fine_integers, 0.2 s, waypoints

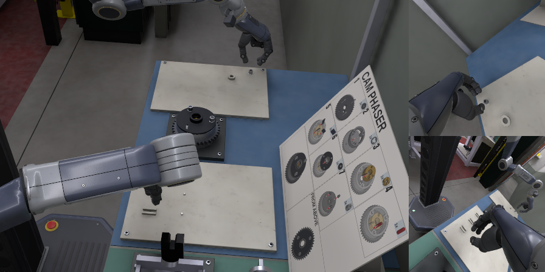R 388 -237 114, 1 0 -100, -34 94 0, 10, tips 15 35 125, 23 59 125, 6 60 125, -10 40 66, -21 39 60. L 593 339 51, 0 0 -100, -100 -6 0, 25, tips 15 -27 124, 24 -67 125, 6 -67 125, -10 -40 66, -21 -39 59. Base. Camera 487 -793 802, -1 73 -69, 100 6 4
38771,-23728,11375,-5427,30886,38,993,1483,3463,12468,2339,5933,12542,635,5979,12545,-955,4014,6577,-2102,3876,5981,59281,33855,5064,22878,-21465,-17,2513,1471,-2686,12423,2398,-6659,12512,626,-6738,12526,-1028,-4044,6578,-2148,-3948,5918,0,0,0

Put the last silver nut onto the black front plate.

38774,-23731,11375,-5425,30886,41,1049,1497,3531,12470,2336,5927,12542,637,5973,12547,-964,4015,6533,-2079,3869,5986,59113,33865,3595,23401,-21015,-22,2547,1457,-2715,12419,2416,-6680,12508,606,-6748,12564,-1030,-4026,6548,-2121,-3950,5919,-5,-2,0
